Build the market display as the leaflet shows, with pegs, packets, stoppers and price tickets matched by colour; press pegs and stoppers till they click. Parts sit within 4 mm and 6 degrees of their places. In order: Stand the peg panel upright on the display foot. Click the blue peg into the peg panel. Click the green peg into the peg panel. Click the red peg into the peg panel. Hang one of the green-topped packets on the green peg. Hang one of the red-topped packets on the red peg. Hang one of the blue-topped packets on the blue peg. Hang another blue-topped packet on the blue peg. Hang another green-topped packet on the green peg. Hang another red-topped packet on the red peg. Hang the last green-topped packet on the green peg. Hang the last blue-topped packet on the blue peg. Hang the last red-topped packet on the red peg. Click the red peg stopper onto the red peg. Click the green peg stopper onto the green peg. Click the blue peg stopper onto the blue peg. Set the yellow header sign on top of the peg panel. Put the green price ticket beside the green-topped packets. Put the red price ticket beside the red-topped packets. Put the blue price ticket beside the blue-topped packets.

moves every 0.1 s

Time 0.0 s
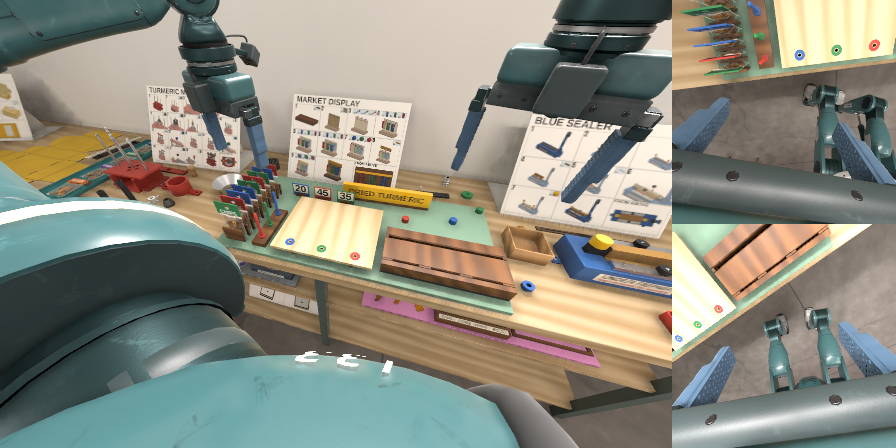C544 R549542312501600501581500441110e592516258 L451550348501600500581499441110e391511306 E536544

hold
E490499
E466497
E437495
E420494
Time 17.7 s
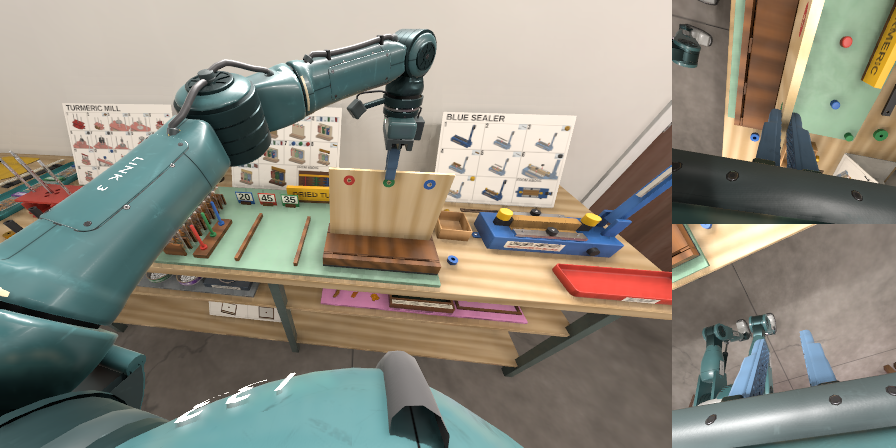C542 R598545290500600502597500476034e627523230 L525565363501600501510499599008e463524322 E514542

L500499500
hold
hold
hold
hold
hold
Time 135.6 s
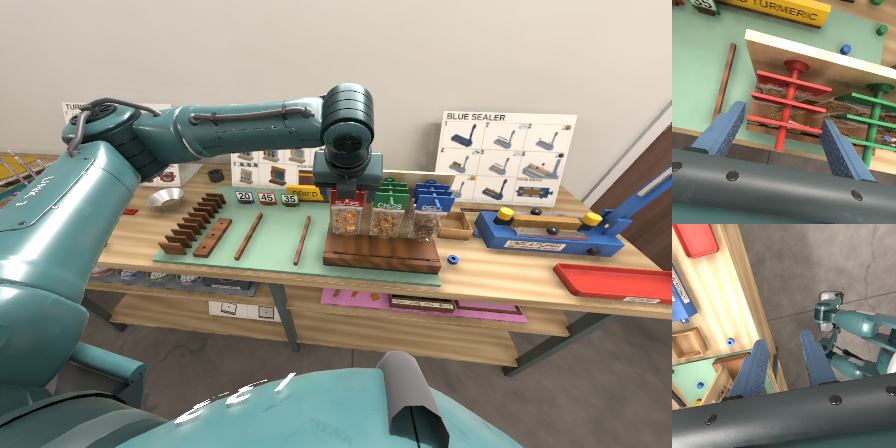C542 R599544291501600499490499401035e626517228 L501571350506587550600499491079e424533325 E514542

L499490491
L499484487
L498480484
L497477498499505498500
L494477525498513495500
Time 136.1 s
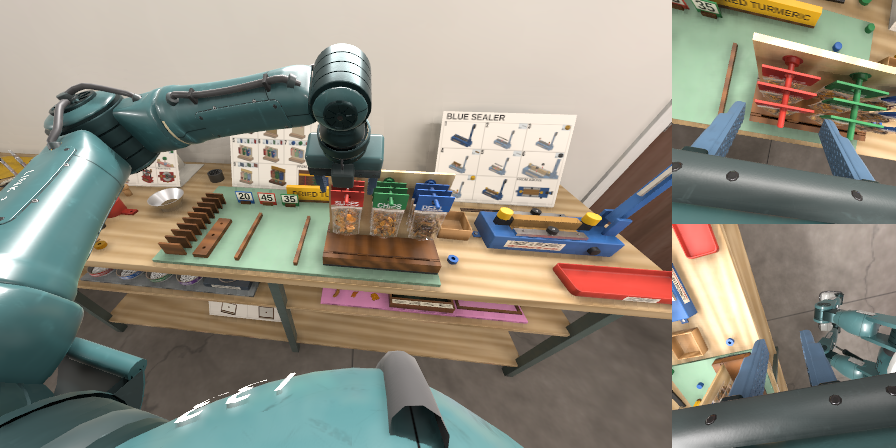C542 R599544291501600499490499401035e625517228 L500561347510587549599497485079e423529324 E514542

L490480546497519492500
L488487554497522491500e472510492
L488496555498523491460
L488505554500524492460
L489518550500525493460
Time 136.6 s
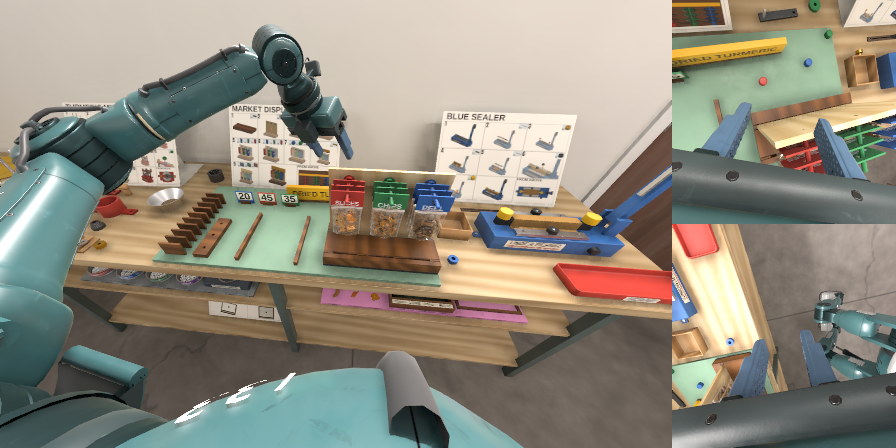C542 R599544291501600499490499401035e626517228 L493558375541585534582481446063e411535321 E514542

L490529545501525494466
L493540538503525495500
L497550529506524497500
L502556519507524499500
L506559511508524500500e515526502
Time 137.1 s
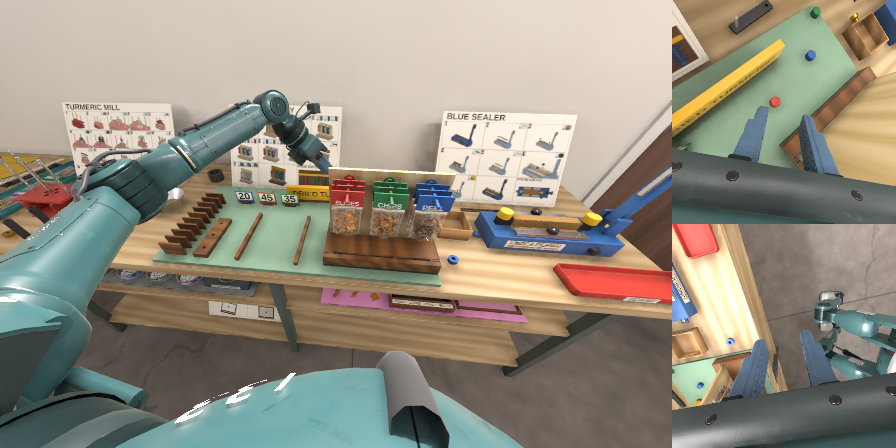C542 R599544291501600499490499401035e626517228 L491579391557580518552481417034e416550322 E514542

L509559505510523500500e514525501
L510557500511522501500
L511549497510519501500
L509535498508514501500
L506520499505508501500
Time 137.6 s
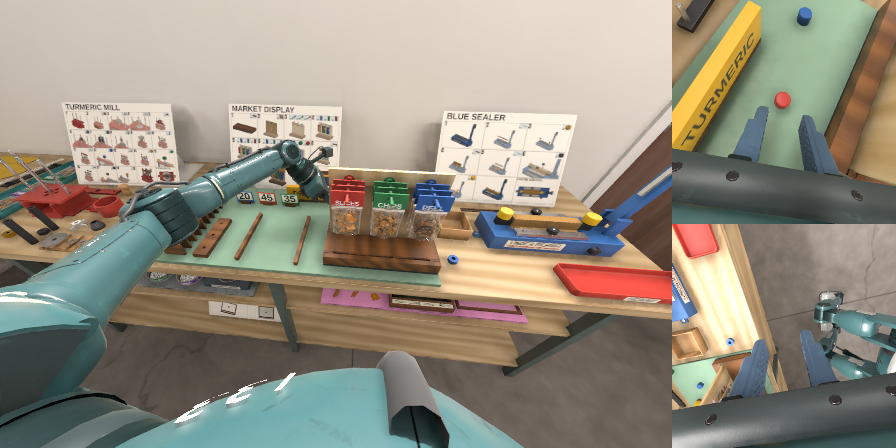C542 R599544291501600499490499401035e626517228 L496606392561578509518497402034e423562322 E514542

L503508499
hold
L500500500500500500500
hold
hold
L508510503
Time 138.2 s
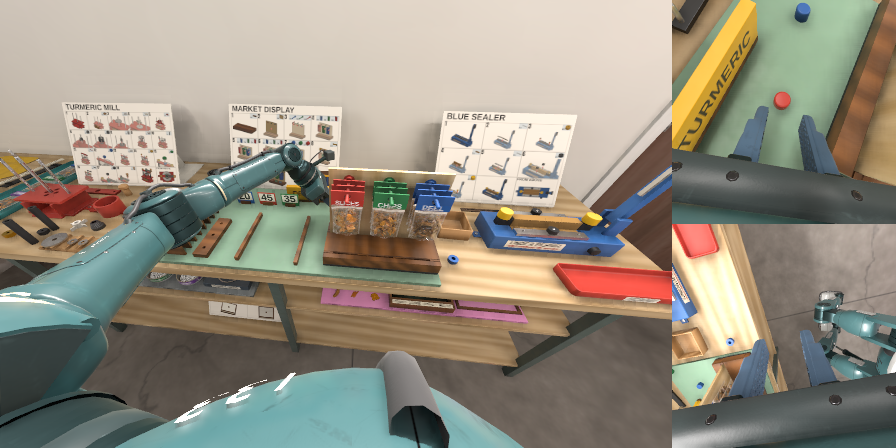C542 R599544291501600499490499401035e626517228 L497609392561578509516499401034e424563322 E514542

L515520505
L517522504
L514516504
L509510502
L504505501500500500466
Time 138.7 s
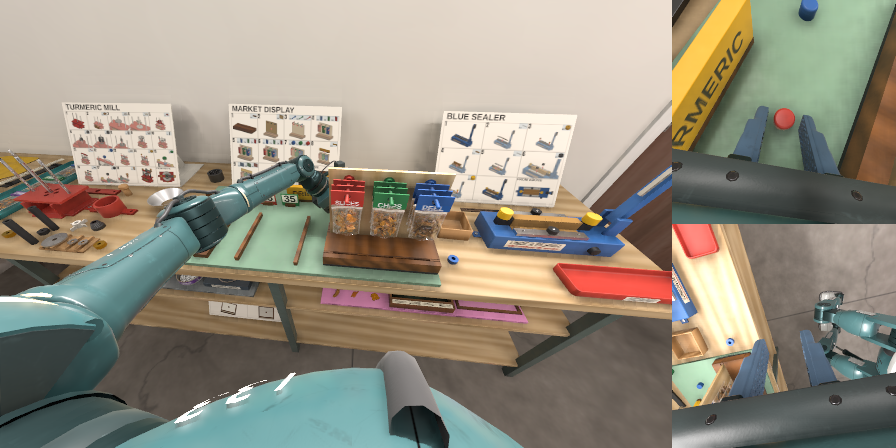C542 R599544291501600499490499401035e626517228 L504618394561578509516499401034e435566323 E514542

L501502501
L501501501
hold
hold
hold
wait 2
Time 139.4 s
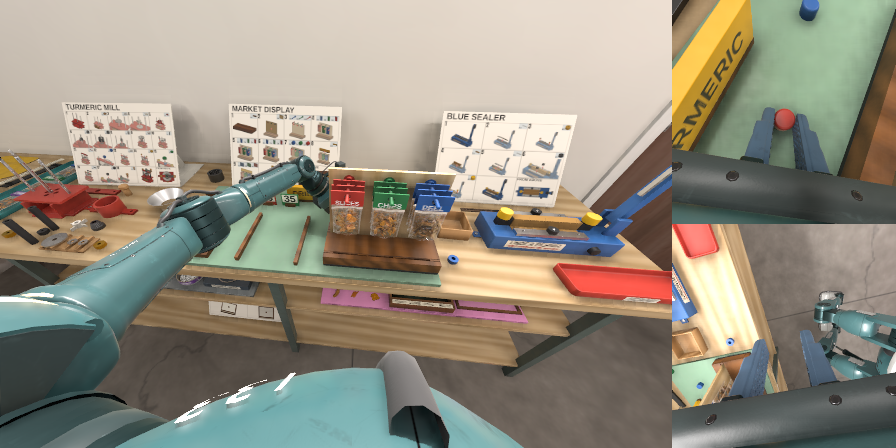C542 R599544291501600499490499401035e626517228 L505618394561578509515499401021e436567323 E514542

L488489501508500494500
L477477501516500488500
L471473496519500486500e437510480
L475476490520501486500e443510475
L477479482522501487500
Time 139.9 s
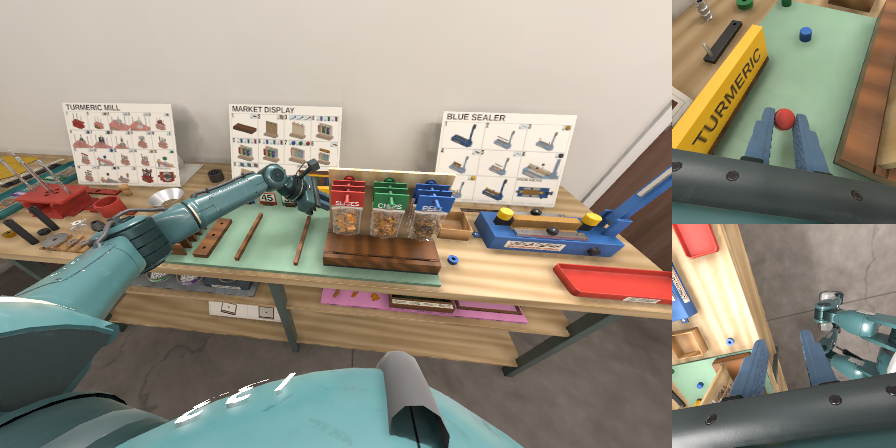C542 R599544291501600499490499401035e626517228 L493607391576558530518526405021e411571315 E514542

L477480475522500488500
L479479468522499489500
L481479463523498490500
L485479458523497491500
L489480456522497492500e466490465
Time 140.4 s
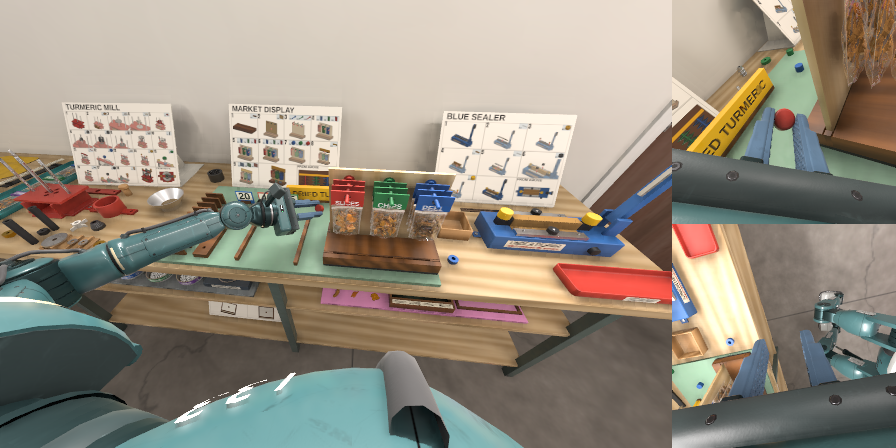C542 R599544291501600499490499401035e626517228 L482596371582527551528558424021e386574294 E514542

L495483464518497494500e476476483
L499488474512497497500e485472496
L500490480509498498500e491480498
L499492481508498498500
L501490479510497498500
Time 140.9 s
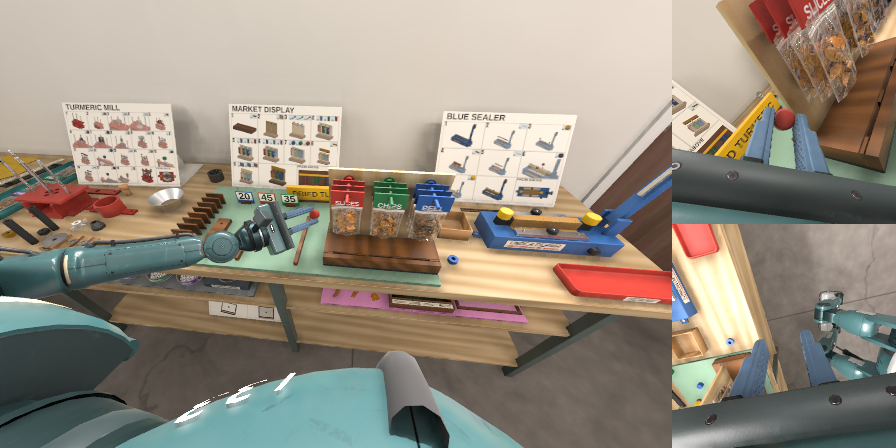C542 R599544291501600499490499401035e626517228 L481590358580510559536571440021e377563288 E514542

L505485469515495497500
L509479460519493497500
L516473459521491497500
L524470464522489497500
L530471475520489498500
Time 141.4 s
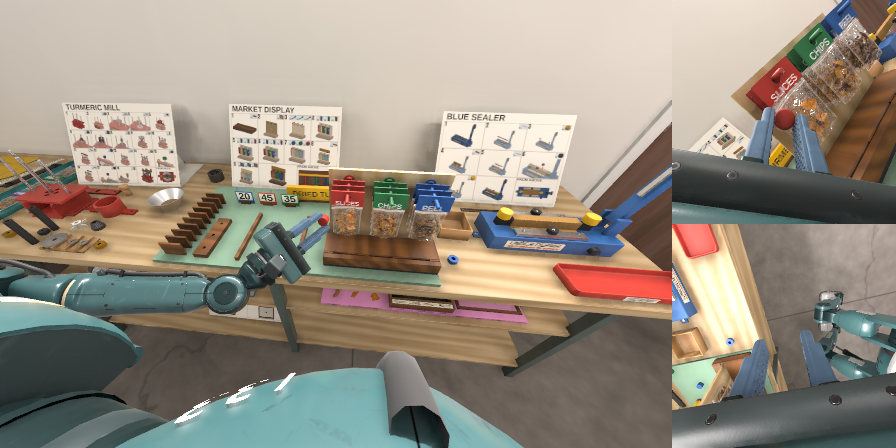C542 R599544291501600499490499401035e626517228 L490577338569483570546585475021e379568288 E514542

L532473486517490498500
L527480495513492499500
L518487501508495499500
L508493502
L502498501501500500500
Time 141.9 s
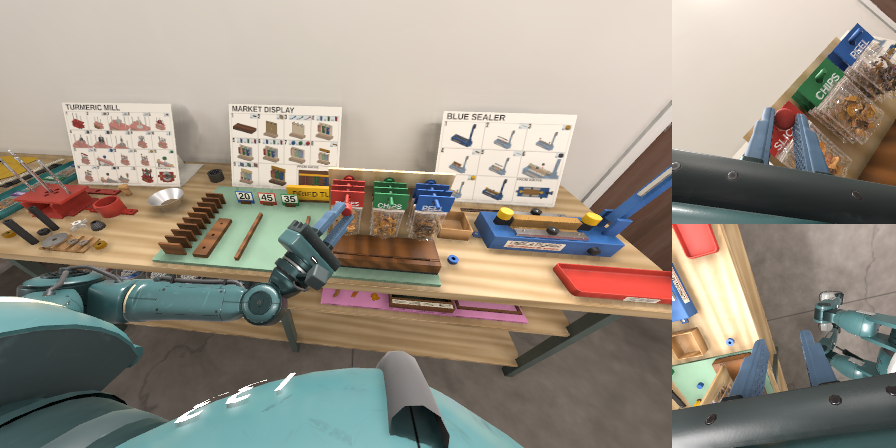C542 R599544291501600499490499401035e626517228 L500570337562470573549587494021e392581295 E514542

hold
hold
L500500501
L500499503
L501499505
L501499506
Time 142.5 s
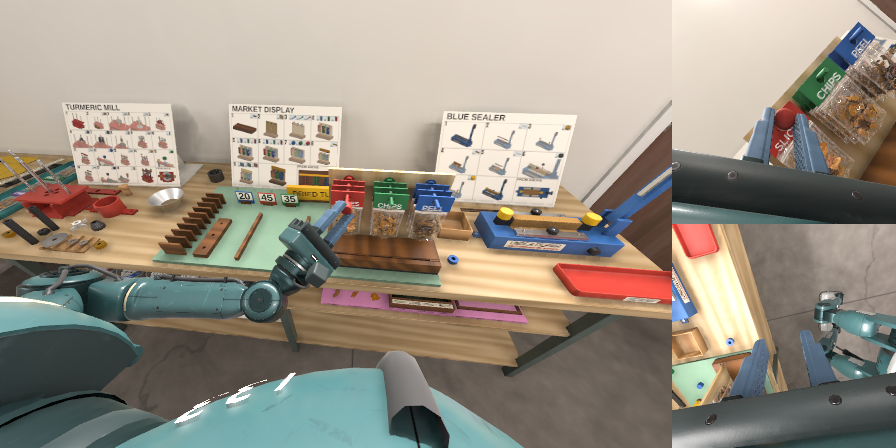C542 R599544291501600499490499401035e626517228 L500570338562470573549587494021e392581295 E514542

L501499506
L501499506
L501499505
L500499505
L500499506
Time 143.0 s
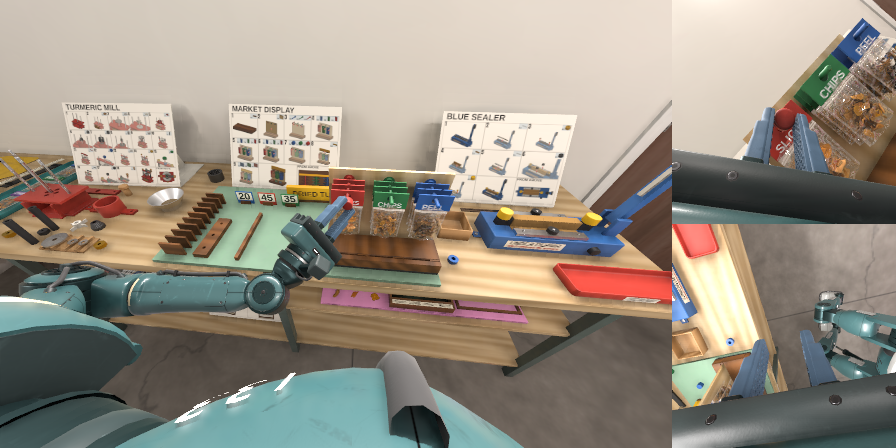C542 R599544291501600499490499401035e626517228 L500569340562470573549587494021e393580296 E514542

L500498506
L501498506
L501499506
L501500505
L500500505
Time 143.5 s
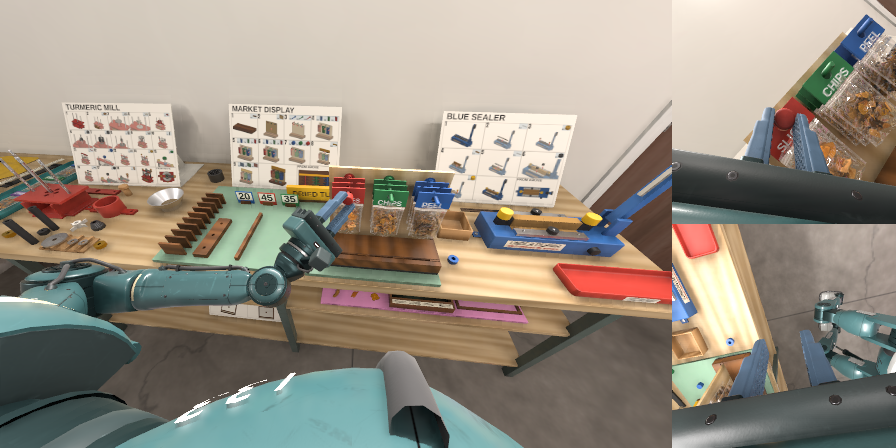C542 R599544291501600499490499401035e626517228 L501568344562470573549587494021e393580297 E514542

L500500506
L500500507500499500500
L500500501500500500500
hold
hold
